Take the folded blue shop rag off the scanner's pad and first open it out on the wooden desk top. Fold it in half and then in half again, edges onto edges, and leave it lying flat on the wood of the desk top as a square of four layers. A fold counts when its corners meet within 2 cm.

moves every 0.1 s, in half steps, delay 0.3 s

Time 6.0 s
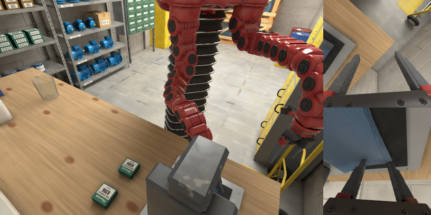C538 R559666328531580449584502554049e521614410 L613629344500600500597500523080e616549393

R500502502
R501502504502500500490
R505504507502500500490
R509504507502500500490
R515504510500500500490
R516504512500500500490
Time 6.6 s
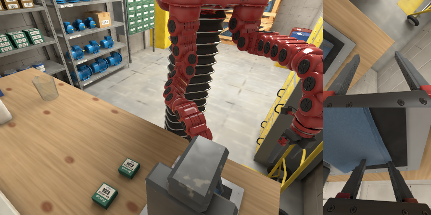C538 R559666328531581449584502554044e521614410 L613628345500600500597500523080e616549393

R518504513500500500490
R518504513502500500490
R518504513502500498490
R516504512502500498490
R516504512502500498494
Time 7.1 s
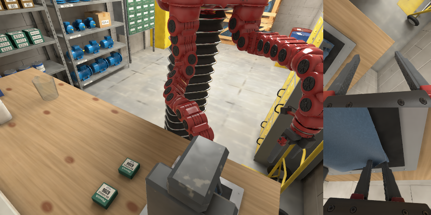C538 R560666329530580449584503554021e521615411 L613628345500600500597500523080e616549393

R517504510502500498494
hold
R509504507
hold
R505504505
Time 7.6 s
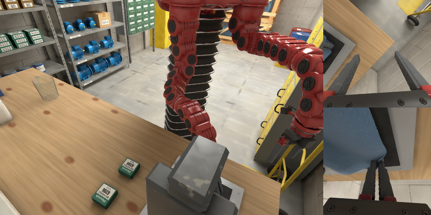C538 R563666331530580449584503554005e522615412 L613628345500600500597500523080e617549393

hold
R504504503502498500500
hold
hold
hold
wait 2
